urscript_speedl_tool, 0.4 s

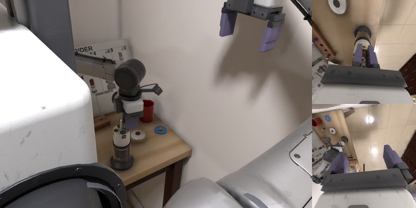R 202 184 555, 0 100 0, 61 0 -79, 94. L -57 525 683, -1 100 0, 40 0 -92, 13. Base. Camera 692, 3 55 84, 100 -5 0

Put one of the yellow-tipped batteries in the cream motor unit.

speedl(in_tool([0.000, 0.000, 0.000, 0.00, 0.00, 0.00]), a=5) # right
rq_move(0) # right
speedl(in_tool([0.000, 0.001, 0.001, 0.00, 0.00, 0.00]), a=5) # left
rq_move(180) # left
set_base([0.000, 0.000, 0.000])
